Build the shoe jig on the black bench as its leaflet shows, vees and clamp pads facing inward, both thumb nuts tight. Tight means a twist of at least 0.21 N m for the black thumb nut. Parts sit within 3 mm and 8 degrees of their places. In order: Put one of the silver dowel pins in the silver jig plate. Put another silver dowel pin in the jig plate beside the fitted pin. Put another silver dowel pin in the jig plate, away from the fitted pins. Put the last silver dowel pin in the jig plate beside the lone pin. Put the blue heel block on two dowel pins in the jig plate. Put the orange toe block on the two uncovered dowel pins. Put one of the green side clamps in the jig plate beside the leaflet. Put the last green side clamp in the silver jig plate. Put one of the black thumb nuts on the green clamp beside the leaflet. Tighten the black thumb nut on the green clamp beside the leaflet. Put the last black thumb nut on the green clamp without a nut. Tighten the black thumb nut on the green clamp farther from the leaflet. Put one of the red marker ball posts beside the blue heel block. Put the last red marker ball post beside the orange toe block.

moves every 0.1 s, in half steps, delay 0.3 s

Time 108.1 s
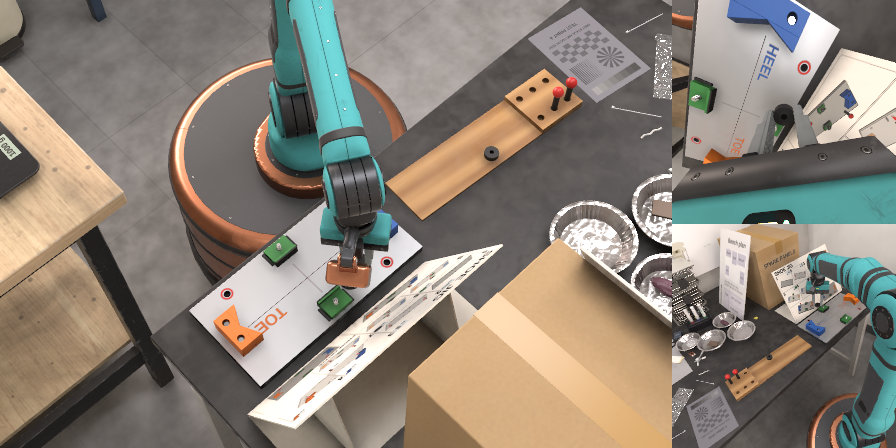C559 R493860441500600501599500485027

R490532490
R498520500
hold
hold
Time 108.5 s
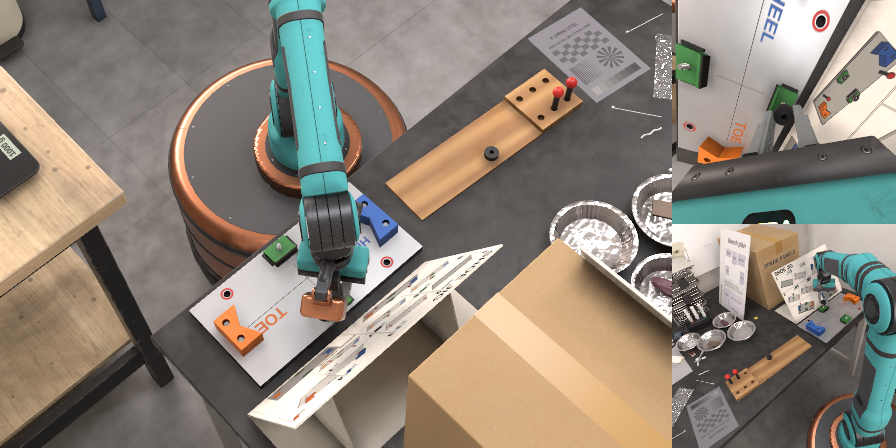C559 R485866431501600501598500482027

hold
hold
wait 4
R501498504
R501498504498500502500
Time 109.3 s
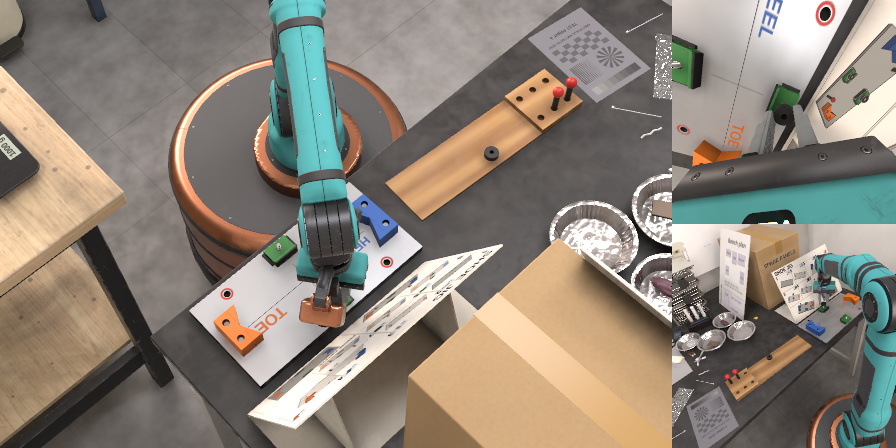C559 R485869431500600501598500482027

R501502504
R499506504
R498510502
R498510502
R500510502
R500512502
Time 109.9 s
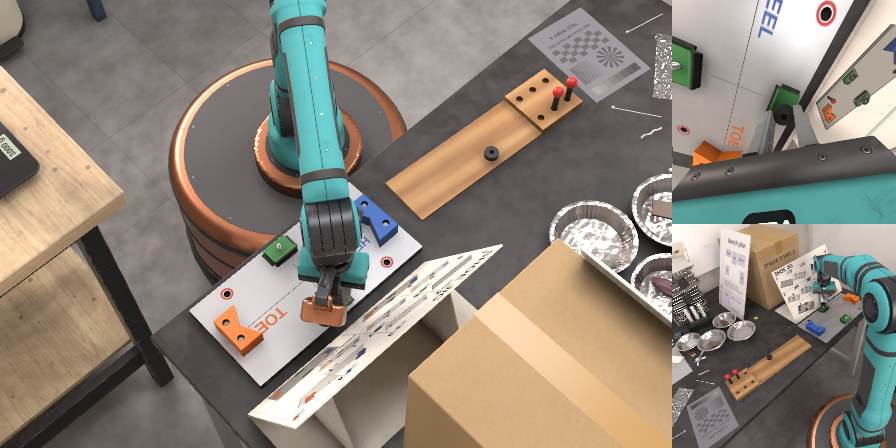C559 R485869431499600500598501482027

R500510502
hold
hold
R501500504500542500500
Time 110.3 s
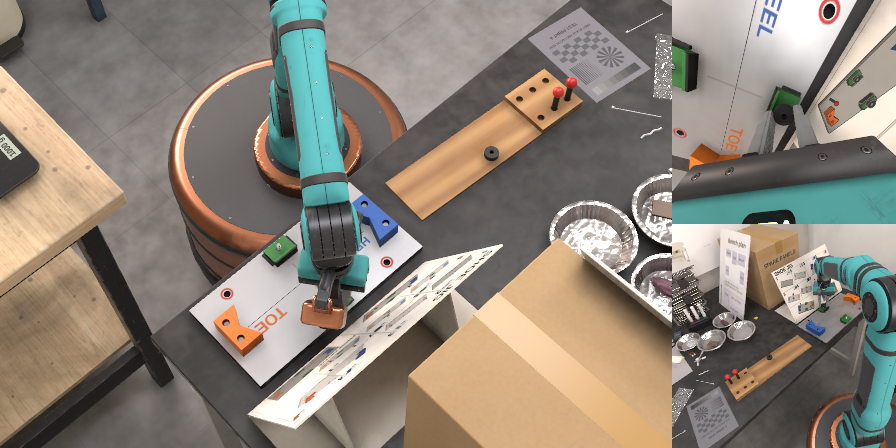C559 R485872431499600500598501482027

R501500504500586498500
R499498504500620498500
R500500504500628500500
R501500504500628500500
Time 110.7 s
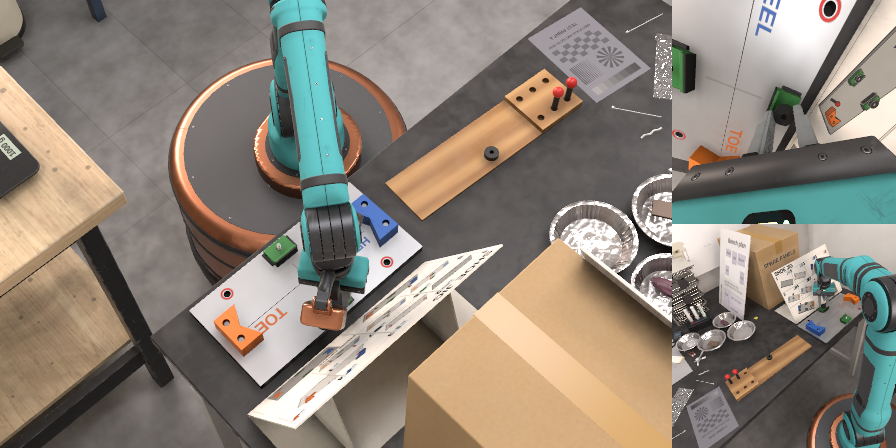C559 R485872431499600500597501477027

R500500503499628499500
R499500504498628499500
R500500504498630499500
R499498504500630500500
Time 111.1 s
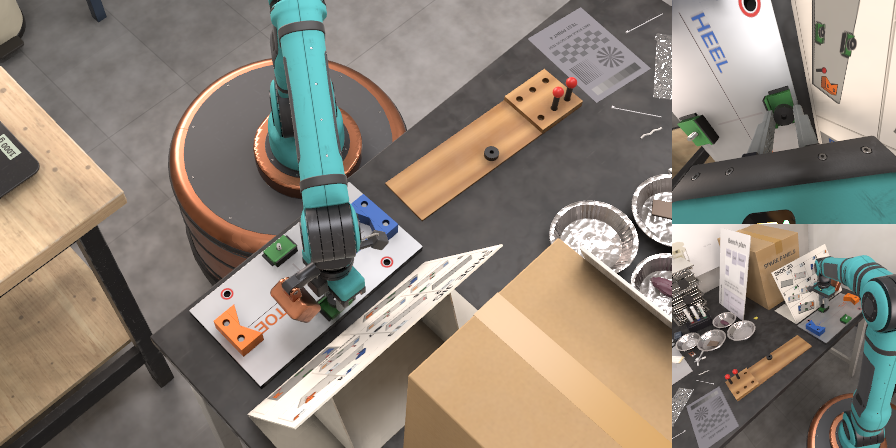C559 R485872431500600500556500417027

R500498504500630500500
R499498504500630500500
R500498504500622500500
R501498504500586500500
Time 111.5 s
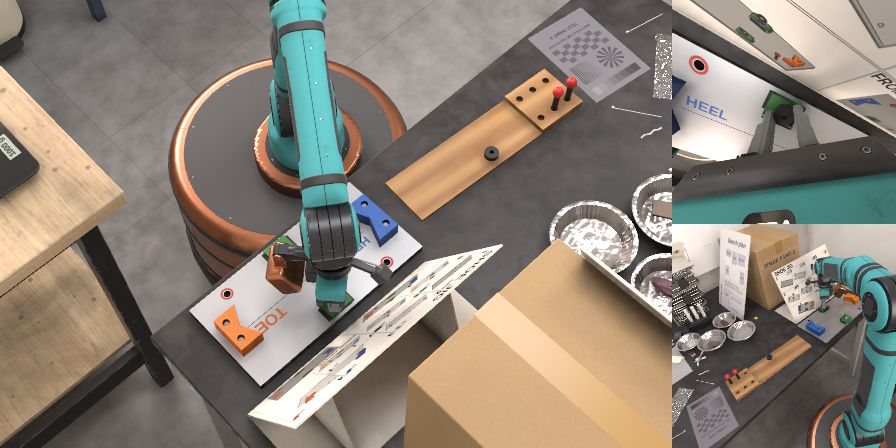C559 R485872431500600500481500402027

hold
hold
hold
hold
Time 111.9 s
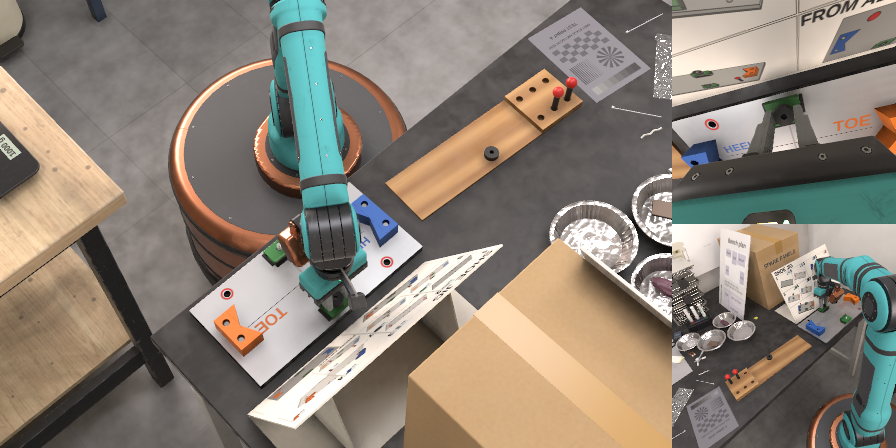C559 R485872431500600500421500438027

R499496504500500500514
R499496504500494500509
R499494504500458500500
R499496502500416500500
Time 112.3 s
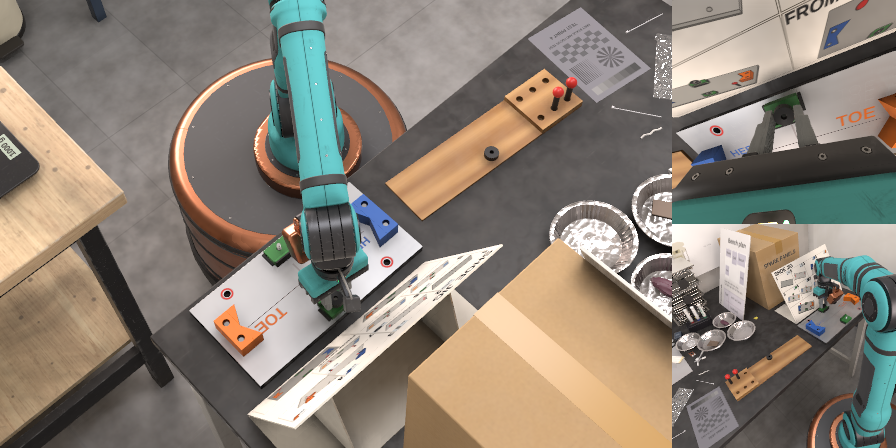C559 R485872431500600500418500443027

R499496502500384500500
R500498503500374500500
R499496503500372500500
R501496502500372500500
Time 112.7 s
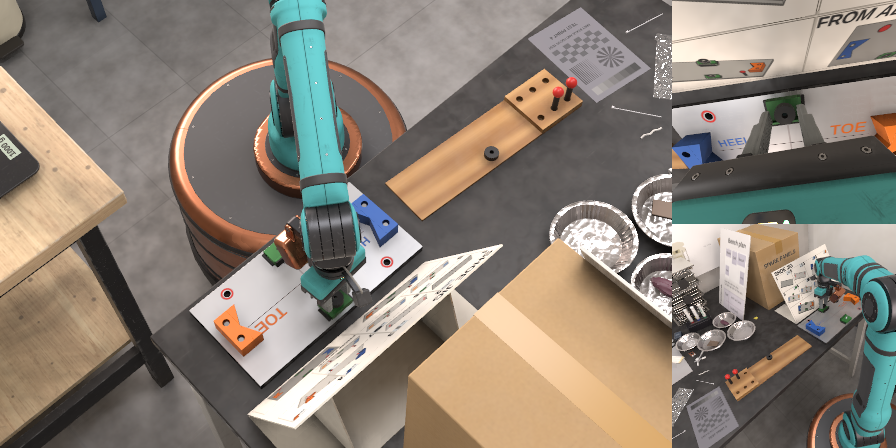C559 R485872431500600500440500420036

R500496502500372500500
R500498502500372500500
R500498502498372500500
R499498502498372499500
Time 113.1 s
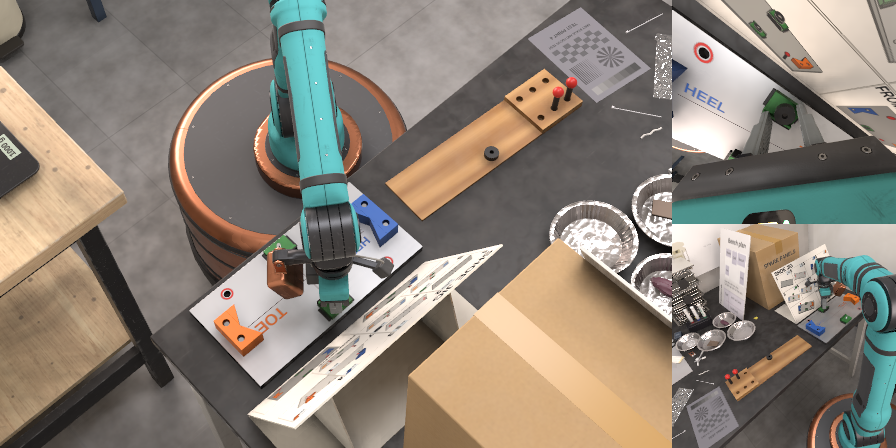C559 R485872431500600500514500401036

R498496503500372500500
R498496504500380500500
R499498503500416500500
hold
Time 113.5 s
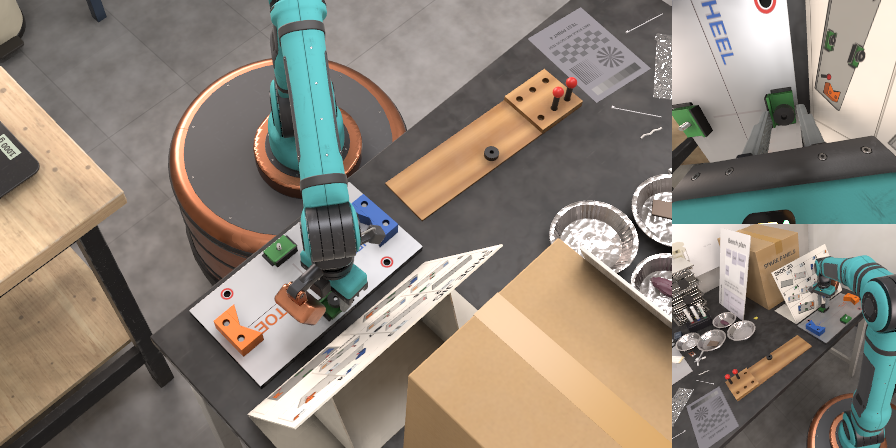C559 R485872431500600500580500440036

hold
hold
hold
R498496502500500500464
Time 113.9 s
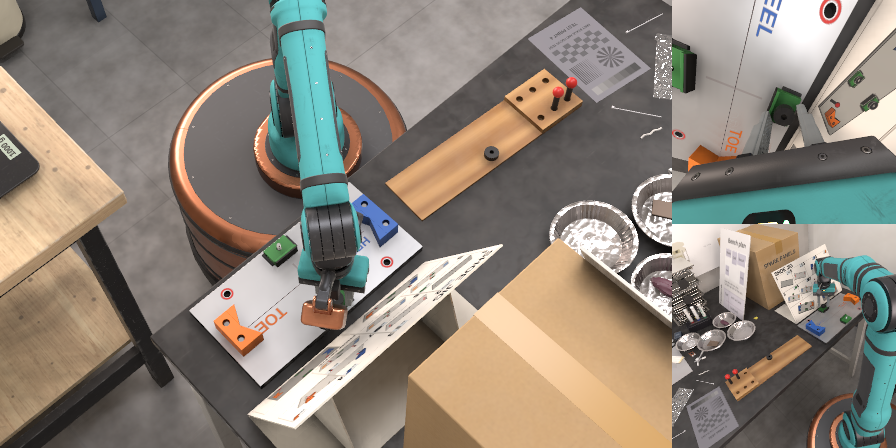C559 R485872431499600500598501482036

hold
hold
hold
R500496502500524500500
R500496502500566500500
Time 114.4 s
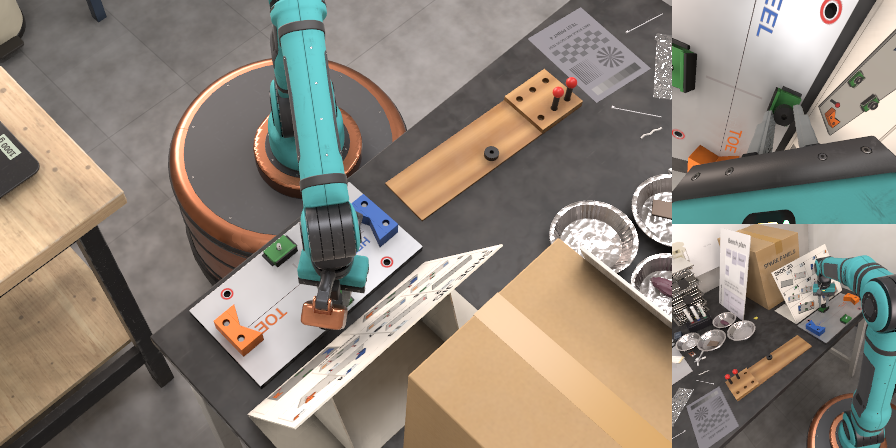C559 R485872431500600500598500482027

R500496502498602500500
R499496503498622501500
R499496503500626500500
R500496503500628500500
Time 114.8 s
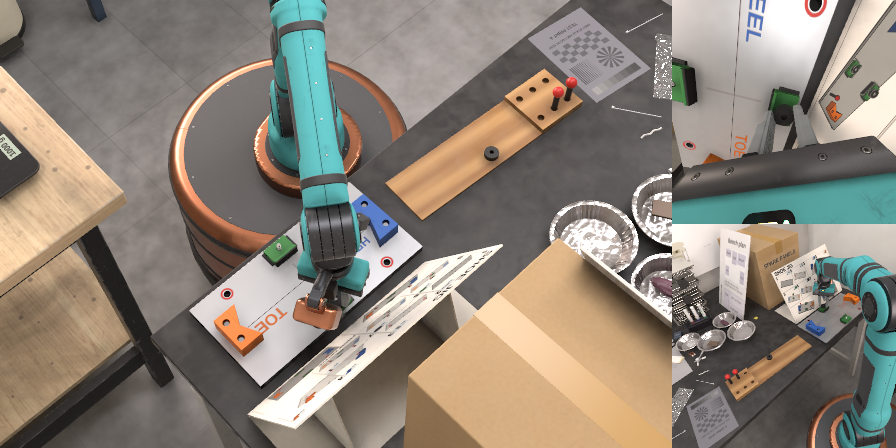C559 R485872431500600500592500460027

R497496503500628500500
R498496504500628500500
R499496504498628499500
R498496504498628500500
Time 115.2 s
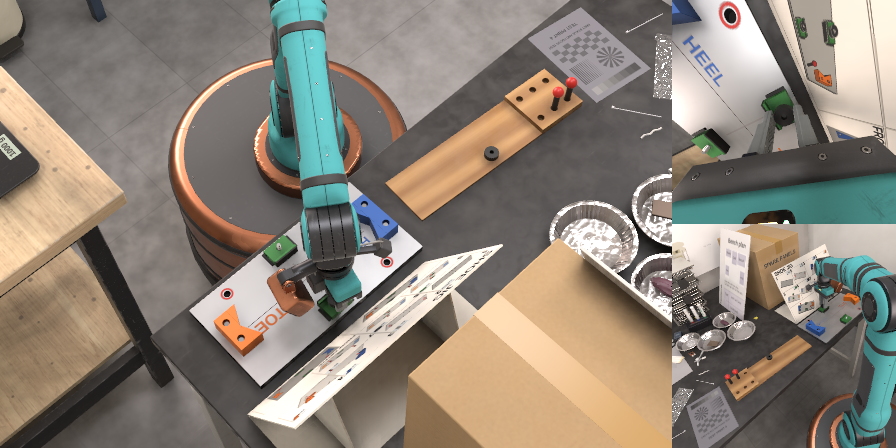C559 R485872431500600500538500408027

R498496504498628500500
R497496505500628500500
R498496505500604500500
R499496506500562500500
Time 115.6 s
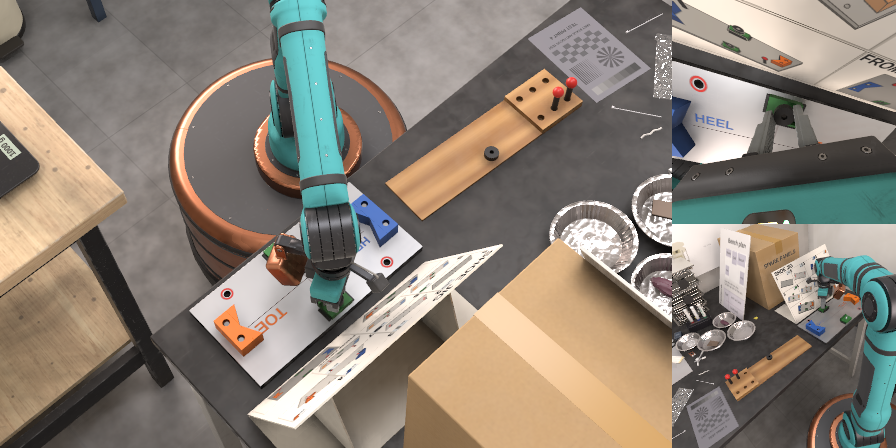C559 R485872431500600500462500408027

hold
R498496506502506501500
hold
hold
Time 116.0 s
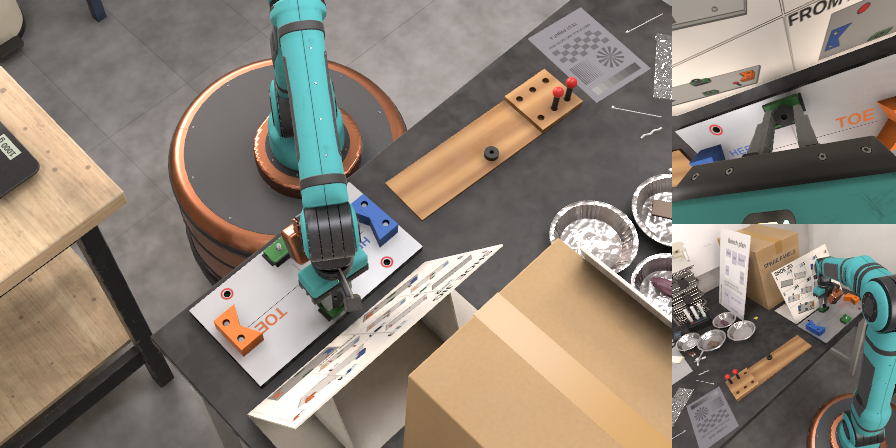C559 R485872431500600499419500442027

hold
R499498502500500500500
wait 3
R501498503500500500514
R501498503500500500509
hold
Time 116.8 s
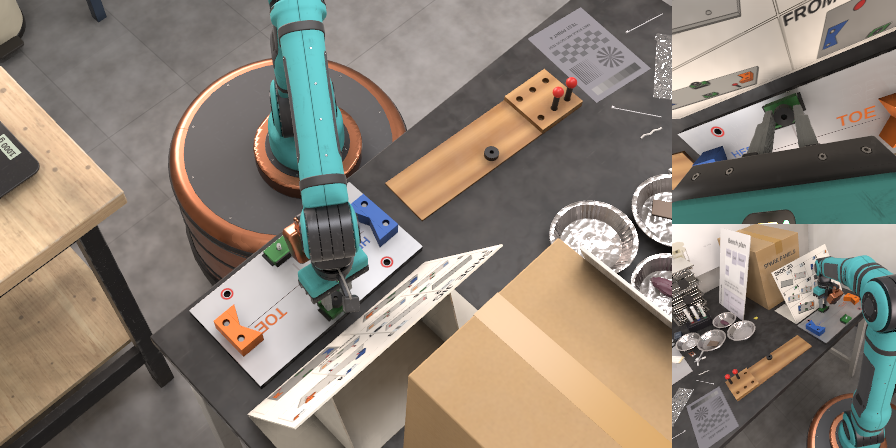C559 R485872431500600499417500444027

hold
R498496503500482500500
R498496506500442500500
R498496506500402500500
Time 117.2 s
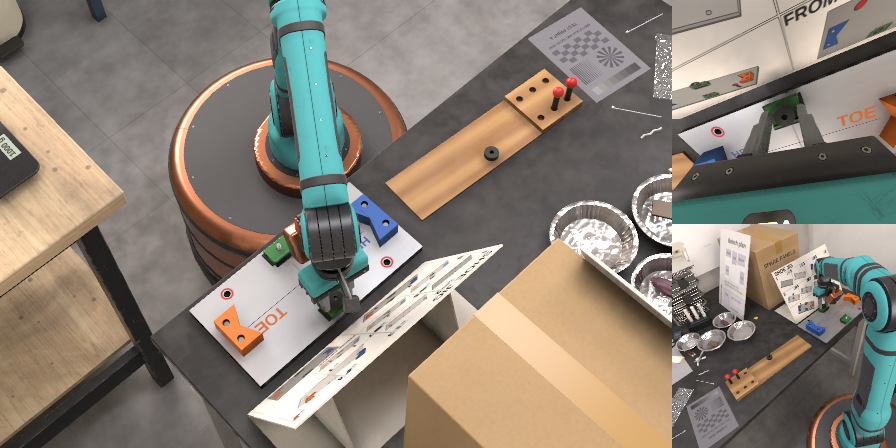C559 R485872431500600500417500444036

R499496504500380500500
R500498503500374503500
R499498503499372503500
R501498502500372500500
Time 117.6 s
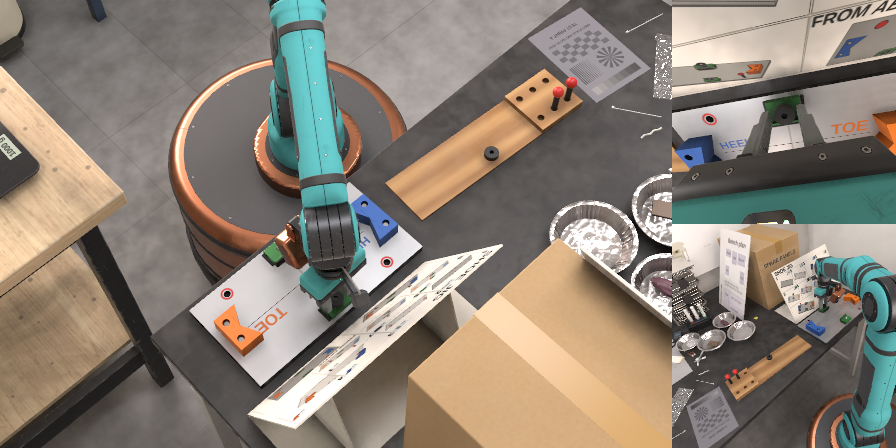C559 R485872431500600500437500423036

R500496502500372500500
R500496502500372500500
R499496502500372500500
R498496504500372500500
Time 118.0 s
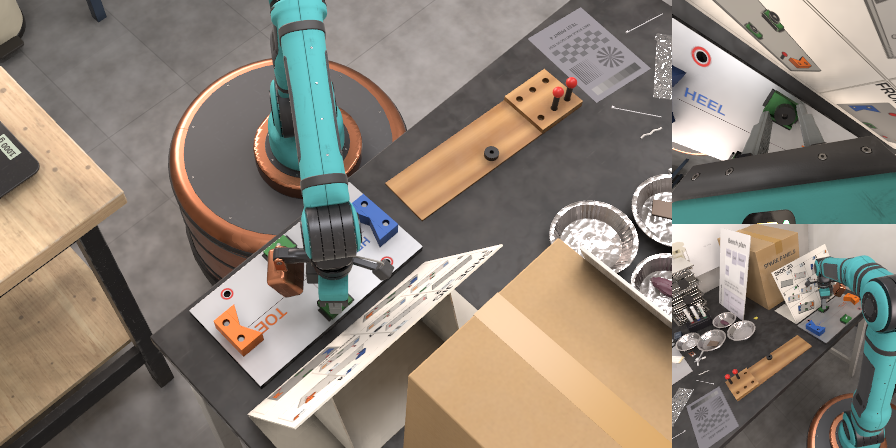C559 R485872431499600500510500400036

R499498502500372500500
R500498503499388498500
R499498503499428498500
hold
